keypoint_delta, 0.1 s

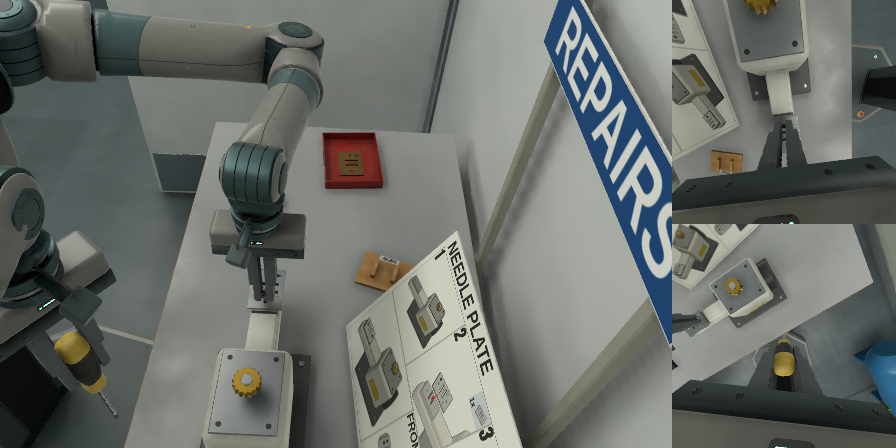R -260 579 285, 0 100 0, -65 0 -76, 29. L -82 730 493, 0 100 0, -100 0 3, 8. Base. Camera 870, 3 75 66, 100 -4 0

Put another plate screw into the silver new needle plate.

R500500500481500478519499522 L500502500509501500493501500 B500500500
